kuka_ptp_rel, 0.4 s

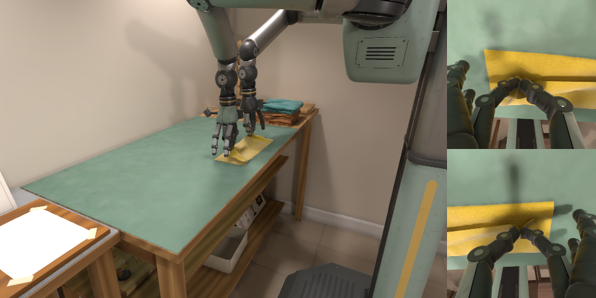R joints 98 21 -124 101 -59 6 -102, 472 -114 864, -9 0 -100, 0 -100 0, 0, tips 0 -12 146, 23 77 145, 0 5 149, -23 78 145. L joints 98 14 -124 99 -57 7 -96, 471 68 863, -7 0 -100, 0 -100 0, 0, tips 0 6 144, 23 -78 145, 0 -9 149, -23 -77 145. Torso joints 780. Base. Camera 42 884 1207, 46 -81 -36, -87 -49 -1

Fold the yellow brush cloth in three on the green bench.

R: PTP_REL {A1 -1.11, A2 -1.30, A3 -0.39, A4 -3.81, A5 0.02, A6 2.32, A7 -2.01}
L: PTP_REL {A1 -0.96, A2 -1.16, A3 -0.25, A4 -2.21, A5 0.37, A6 0.24, A7 -0.71}
